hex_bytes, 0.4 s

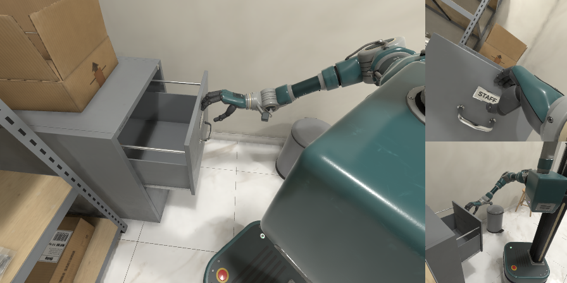R -1 484 557, -75 66 -7, -66 -74 10, 55, tips 15 11 124, 21 82 126, 4 82 125, -12 82 122, -28 85 109. Camera 1113, 1 76 65, 100 -2 0

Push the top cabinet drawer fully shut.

792B2BB7F80080080067F800800800800800800800800800800800800800800800
